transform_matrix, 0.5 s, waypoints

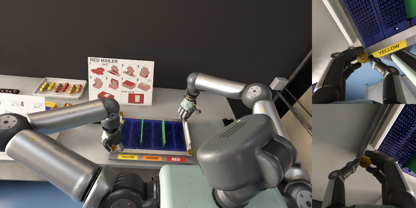R 628 -67 44, -7 0 -100, -51 86 3, 23, tips 0 -19 145, 23 11 145, 0 22 148, -23 11 145. L 394 330 43, 7 0 -100, -53 -85 -4, 23, tips 0 17 144, 23 -9 144, 0 -23 148, -23 -13 145. Base. Camera -83 214 806, 73 -9 -68, -2 -99 11
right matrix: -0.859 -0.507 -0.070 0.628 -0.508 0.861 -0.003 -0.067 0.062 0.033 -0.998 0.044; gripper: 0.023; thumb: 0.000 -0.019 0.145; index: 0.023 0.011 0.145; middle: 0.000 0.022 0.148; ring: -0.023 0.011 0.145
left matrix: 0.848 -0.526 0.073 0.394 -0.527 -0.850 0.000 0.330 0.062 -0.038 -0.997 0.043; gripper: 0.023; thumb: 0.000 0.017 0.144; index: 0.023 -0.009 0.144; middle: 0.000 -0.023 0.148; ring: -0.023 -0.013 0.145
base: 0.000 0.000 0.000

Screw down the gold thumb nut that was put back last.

right matrix: -0.859 -0.508 -0.069 0.628 -0.509 0.861 -0.004 -0.067 0.062 0.032 -0.998 0.044; gripper: 0.009; thumb: 0.000 -0.012 0.142; index: 0.023 0.010 0.145; middle: 0.000 0.012 0.145
left matrix: 0.859 -0.507 0.076 0.397 -0.509 -0.861 0.005 0.331 0.063 -0.042 -0.997 0.053; gripper: 0.026; thumb: 0.000 0.018 0.144; index: 0.023 -0.011 0.144; middle: 0.000 -0.024 0.148; ring: -0.023 -0.015 0.145
